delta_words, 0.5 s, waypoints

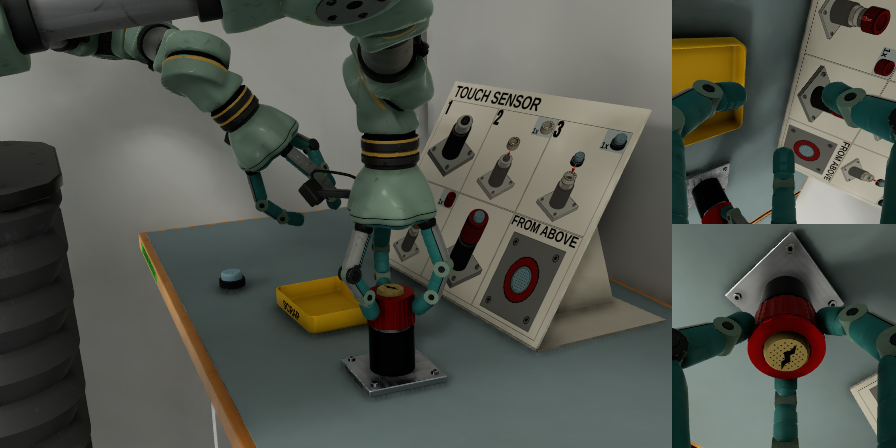R 48 322 867, -1 100 0, 78 0 63, 45, tips 0 -31 145, 30 15 146, -23 15 145. L -36 266 1117, 59 78 19, 31 -44 84, 60, tips 0 38 146, 33 -19 147, -33 -19 147. Base. Camera 409, -1 26 97, 100 4 0

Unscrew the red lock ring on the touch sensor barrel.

R left 2 up 2 away 3 cw 27 open 10t500493501i505503500m494504501 L right 0 open 1t500500500i500500500m500500500
